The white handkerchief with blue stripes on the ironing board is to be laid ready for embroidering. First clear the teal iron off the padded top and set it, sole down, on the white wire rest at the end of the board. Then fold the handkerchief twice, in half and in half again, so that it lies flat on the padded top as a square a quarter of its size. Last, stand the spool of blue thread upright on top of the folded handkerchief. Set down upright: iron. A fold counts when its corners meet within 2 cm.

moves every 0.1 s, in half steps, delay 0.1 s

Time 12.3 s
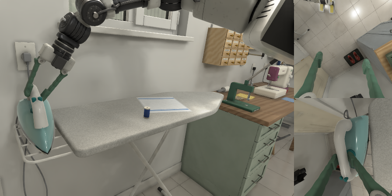C518 R411552398453586479566550556028e518459429 L470519212500600500490500400124e529422171

hold
hold
hold
hold
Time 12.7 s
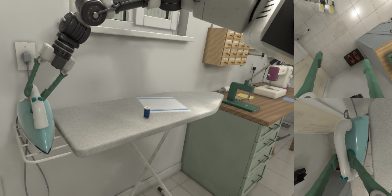C518 R411552398453586479566550556028e518459429 L470519212500600500490500400124e529422171

hold
hold
hold
hold
R502494501495496501500
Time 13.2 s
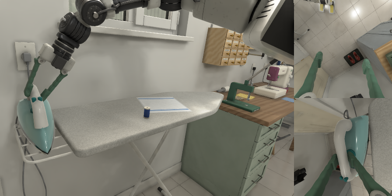C518 R411552398453586479566550556028e518459429 L470519212500600500490500400124e529422171

R500498504490494501500
R498500508488494500500
R499498506490494501500
R498498503490496501500
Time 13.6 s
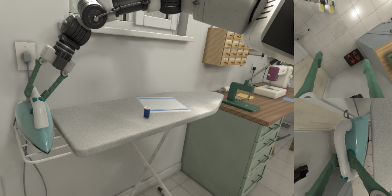C518 R411554398454585473565553555028e518461431 L470519212500600500491500400124e529422171

R501500503493498500500
R502502501
R501500503499498502500
R502502501
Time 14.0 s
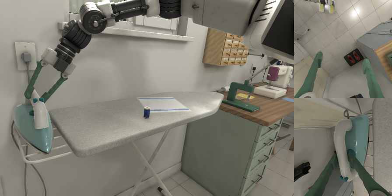C518 R410555399455583467563556554028e518464432 L470519212500600500490500400124e529422171

R504504500497500501500
R505502499
hold
hold
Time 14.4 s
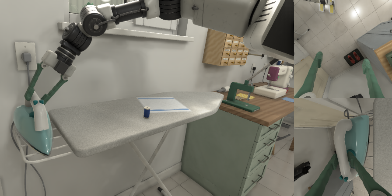C518 R410557399454582467562557554028e518466432 L470519212500600500490500400124e529422171

hold
hold
hold
hold
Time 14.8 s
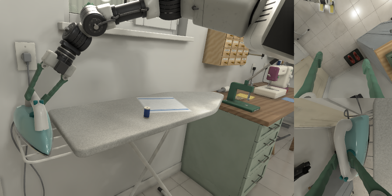C518 R410557399454582467562557554028e518466432 L470519212500600500490500400124e529422171

R504502500
R504506500
hold
hold
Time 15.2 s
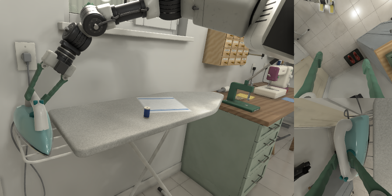C518 R410557399454582467562557554028e518466432 L470519212500600500490500400124e529422171

hold
hold
R502494501
hold
hold
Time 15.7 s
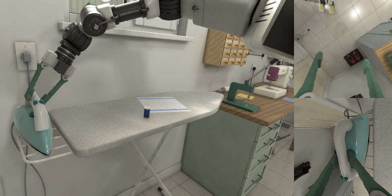C518 R410557399454582466562557554028e518466432 L470519212500600500490500400124e529423171

hold
R504492500
hold
hold
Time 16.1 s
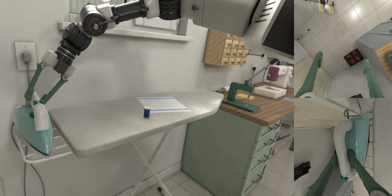C518 R410557399454582467563557554028e518466432 L470519212500600500490500400124e529422171

hold
hold
hold
hold
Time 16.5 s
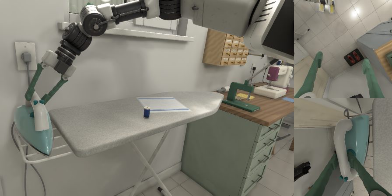C518 R410557399454582467563556554028e518466432 L470519212500600500490500400124e529422171

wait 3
R503498499500500500510
R503498499500500500504
R503498499500500500525
hold
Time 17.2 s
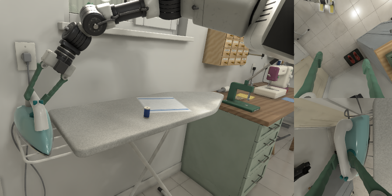C518 R410557399454583467563556554030e518465432 L470519212500600500490500400124e529422171

R507504504500500500524
R511484509
R517456515
R529438522
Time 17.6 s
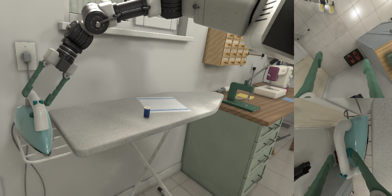C518 R411555400454583467563556554057e519464433 L470519212500600500490500400124e529423171

R542440531
R557458545
R569478556499500497506
R583498564501504494500
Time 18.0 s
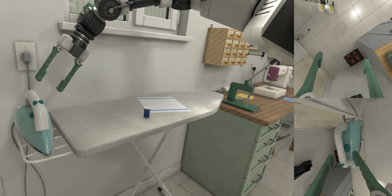C518 R422543408454582467563556554060e529456441 L470519212500600500491500400124e529422171

R592510568504506489513
R601518566506508485500e566496545
R603522565507510483507e565502543
R605526566508510482500
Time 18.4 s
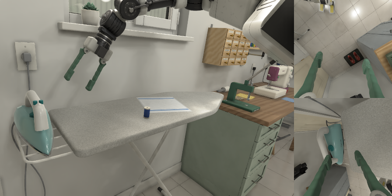C518 R442545422459587472570550552076e544454452 L470519212500600500490500400124e529423171

R604528568508510482507
R604528568508510482500
R605526566508510482508
R605526566508512482500
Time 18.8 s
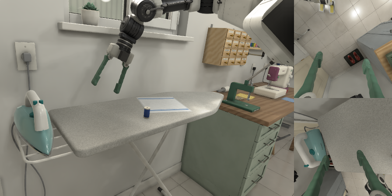C518 R465551436467592480579538548089e559455460 L470519212500600500490500400124e529423171

R606526569508512482508
R606526569508510482500
R606526569508510482507e560532521
R607526567509512480500e556542519
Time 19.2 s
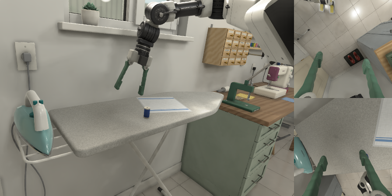C518 R485556448476596487585528544102e573459466 L470519212500600500490500400124e529423171

R607526567509512480508e554544515
R606526569508512482500
R602524567508510482507
R574518548508508486500
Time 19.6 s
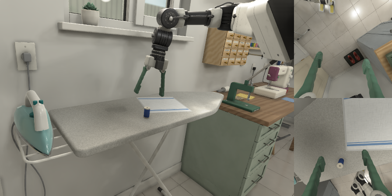C518 R507561462487599494591514538116e588470470 L470519212500600500490500400124e529422171

R538510527505504491500
R520504514503502495500
R515504511503502495500e503494499
R515504511e503488499 Le500496500
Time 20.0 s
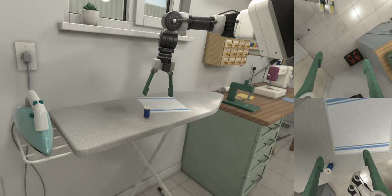C518 R518564469493600497593508535122e594477471 L470519212500600500490500400124e529422171

R515504511502502497500e504490498
R519506511502502497500e507494500 Le502500501
R516504512502502497500e510492499
R516504512e508486498
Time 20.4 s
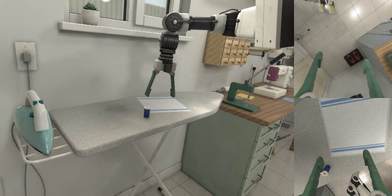C518 R522565471496600498594505534122e594476471 L470519212500600500491500400124e529422171

R517504510501502498500e508480498
R516504509501502498500
R518508508502502497500
R525520517502502497500e505466496
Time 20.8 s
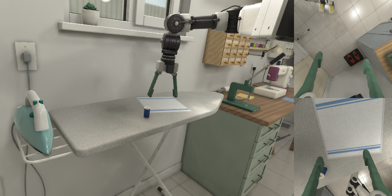C518 R525566473497600499595503532122e596472470 L470519212500600500491500400124e529421172

R536538526502504497500e506458494
R534552525e500474496
R524556519
R514550513500500500500
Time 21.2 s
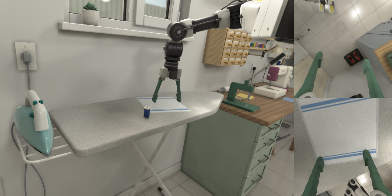C518 R532575478500600500595500531122e597466470 L470519212500600500490500400124e529422171

R507534508
R504518505
hold
hold
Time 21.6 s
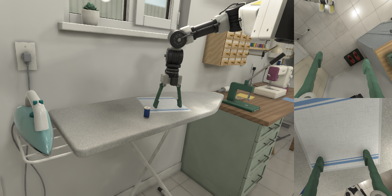C518 R534582479500600500595500531122e597468470 L470519212500600500490500400124e529422172

hold
hold
hold
R498502499
hold
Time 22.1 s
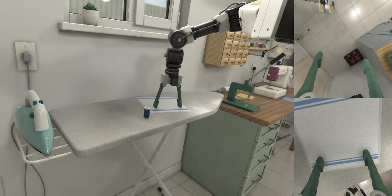C518 R534581479500600500595500531122e597468470 L470519212500600500490500400124e529422172

R498502499
hold
hold
hold
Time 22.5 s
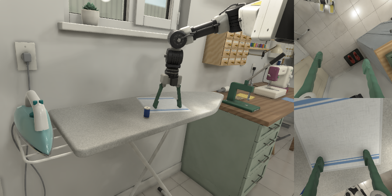C518 R533582479500600500595500531122e597469470 L470519212500600500490500400124e529422172

R500500500
R499504497
R499506497501502498500
R499506497
R501508498500500500500
R505510496500498500500
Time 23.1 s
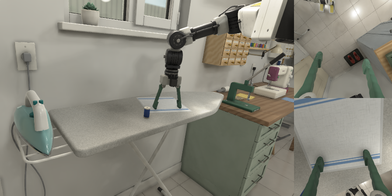C518 R533583479500600501595500530122e596471470 L470519212500600500490500400124e529422172

R509510492500494500500
R519510483498488499500
R527510477498484499500
R534510473498484499500
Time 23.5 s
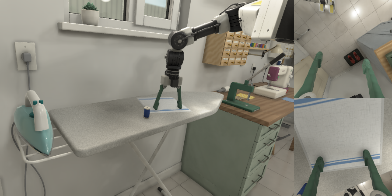C518 R534583478499600501595500533122e597468470 L470519212500600500491500400124e529422172

R534510474498482499500
R534512474499482497500
R534512474499482497500
R537510473499484497500
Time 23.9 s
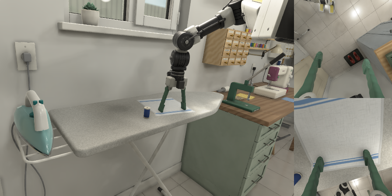C518 R539583473500600501590500544123e598460468 L470519212500600500491500400124e529422172

R538512471499486497500
R537512473499486497500
R535510472499486497500
R537510473499488497500
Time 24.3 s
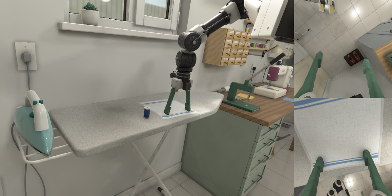C518 R545583468499600501585500553123e600454467 L470519212500600500490500400124e529422172

R537510473499488497500
R535510472499486497500
R534510474499488497500
R529510478499490497500
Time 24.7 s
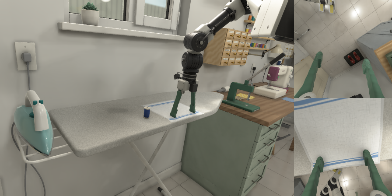C518 R552583462499600501579500561123e601449465 L470519212500600500490500400124e529422172

R522510485499494497500
R513510489499496497500
hold
R506510497
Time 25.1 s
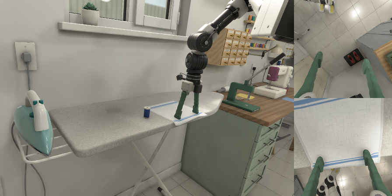C518 R555583459499600501576500565123e602447464 L470519212500600500490500400124e529422172

hold
hold
hold
hold
hold
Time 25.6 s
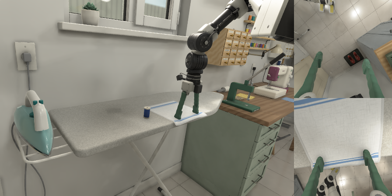C518 R555583459499600501576500565123e602447464 L470519212500600500490500400124e529422172

hold
R505500499
R505490499
R501474503501506503500
R502464504500516507500
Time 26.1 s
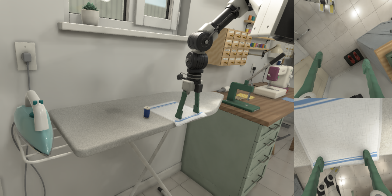C518 R556582459500600500576500565122e602446464 L470519212500600500490500400124e529422172

R510468503501530514500
R515476506501542522500
R519484507501548526500
R521488508502552529500
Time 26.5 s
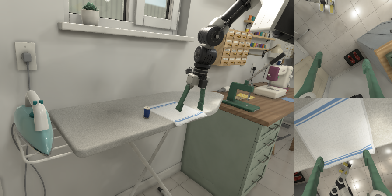C518 R558575460488599503589510544122e609437459 L470519212500600500491500400124e529422172

R521488508502554529500
R520486509502552529500
R523488509503552527500
R523490509503554527491
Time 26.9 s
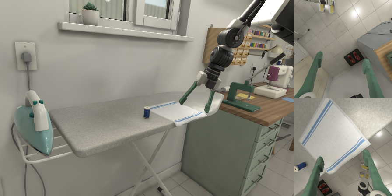C518 R562573462470595513595529507122e621432453 L470519212500600500490500400124e529422172

R524496510502554529500
R530504513502552529477
R532512512503552527500e559544495
R533516510503552527482
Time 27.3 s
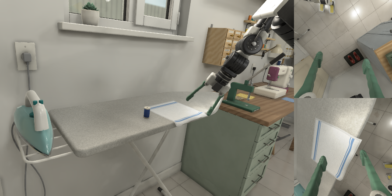C518 R567572464460588526585546475104e632435450 L470519212500600500490500400124e529422171

R533516510503550527500
R533516510502546524490
R525514508502536517500
R518510506503524511500
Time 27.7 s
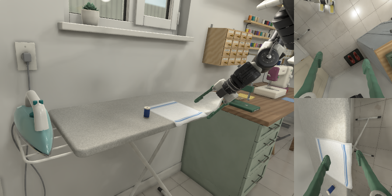C518 R575576466457579545557562446081e644447450 L470519212500600500490500400124e529422171

R508504502501512505500
hold
R500500500
hold
R500502500
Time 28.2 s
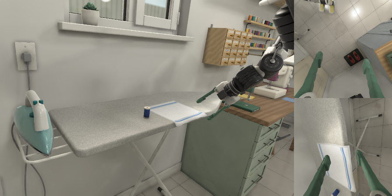C518 R577576467458577549550564442081e648452449 L470519212500600500490500400124e529422172

R499512502
R495522504
R492534509
R486538515
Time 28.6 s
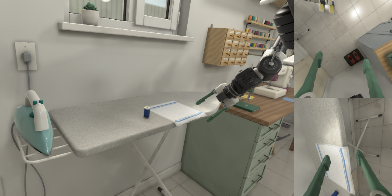C518 R577579467458577549550564442081e647455451 L470519212500600500490500400124e529422172

R483528520e483526518
R479514525500502500500
R480504523
R485500517500500500479
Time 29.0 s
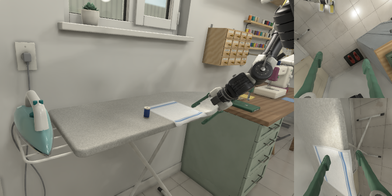C518 R573585471458576549550564442081e643460455 L470519212500600500491500400124e529422172

R497498505
R507496492500500500460
R513496486
R513494486500500500461
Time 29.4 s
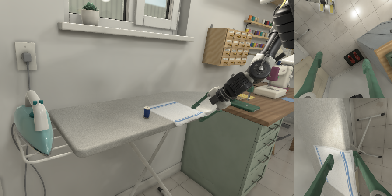C518 R572585473458577549550564442059e642460455 L470519212500600500490500400124e529422172

R511496485
R510496487500500500468
R510496487
R512496488
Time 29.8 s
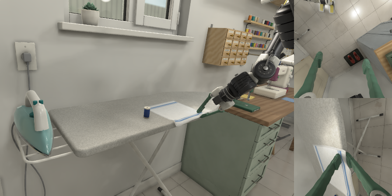C518 R574584470458577549550564442012e644459454 L470519212500600500490500400124e529422172

R507496492
hold
hold
hold
